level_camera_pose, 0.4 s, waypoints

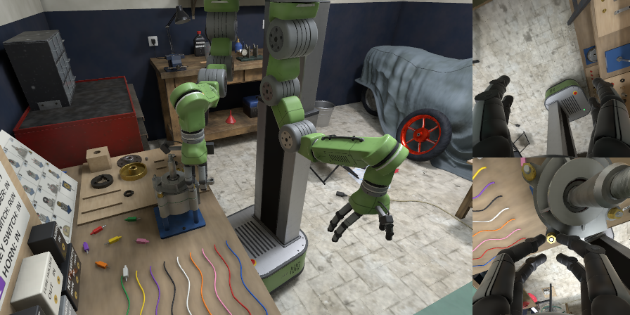R -116 483 640, 0 100 0, -5 0 100, 15, tips 18 -16 147, 18 16 147, -18 16 146, -18 -16 146. L 340 575 535, 0 100 0, -100 0 -3, 126, tips 18 74 147, 18 -74 147, -18 -74 147, -18 74 147. Base. Camera 645, 0 52 85, 100 1 0
R471621410500600500495500600015t500500500i500500500m500500500r500500500 L585644384500600500400500497126t500500500i500500500m500500500r500500500 B500500500

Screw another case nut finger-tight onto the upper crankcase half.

R470621413500600500427500568016m500499500r500501500
